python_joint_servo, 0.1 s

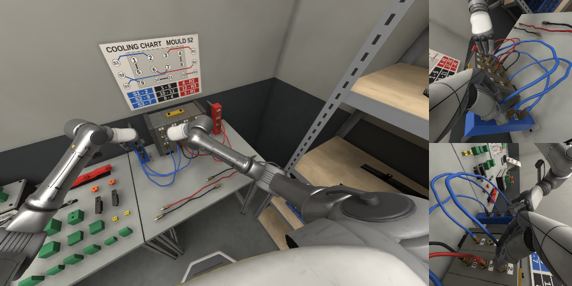R joints 34 20 -36 104 34 -56 -49, 702 -1 195, 72 6 -69, -1 100 8, 0, tips 18 39 123, 19 61 124, 7 48 69, -11 46 61. L joints 37 37 -26 101 60 -73 -41, 699 195 190, 34 8 -94, -22 98 0, 0, tips 18 -40 123, 20 -60 123, 7 -49 68, -11 -47 60. Torso joints 875. Base. Camera 129 -24 714, 65 -22 -72, -32 -95 0
right.servo_j([0.599, 0.342, -0.634, 1.817, 0.587, -0.969, -0.863])
right.gripper.move(0.000)
right.move_thumb(0.018, 0.039, 0.123)
right.move_index(0.019, 0.061, 0.124)
right.move_middle(0.007, 0.048, 0.069)
right.move_ring(-0.011, 0.046, 0.061)
left.servo_j([0.651, 0.651, -0.458, 1.770, 1.055, -1.266, -0.724])
left.gripper.move(0.000)
left.move_thumb(0.018, -0.040, 0.123)
left.move_index(0.020, -0.060, 0.123)
left.move_middle(0.007, -0.049, 0.068)
left.move_ring(-0.011, -0.047, 0.060)
torso.move(0.875)
base.move(0.000, 0.000, 0.000)

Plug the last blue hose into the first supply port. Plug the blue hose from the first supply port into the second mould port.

right.servo_j([0.600, 0.342, -0.634, 1.812, 0.590, -0.967, -0.865])
right.move_thumb(0.019, 0.045, 0.121)
right.move_index(0.020, 0.055, 0.121)
right.move_ring(-0.011, 0.045, 0.061)
left.servo_j([0.664, 0.647, -0.459, 1.745, 1.058, -1.259, -0.739])
left.move_thumb(0.021, -0.063, 0.112)
left.move_index(0.024, -0.040, 0.111)
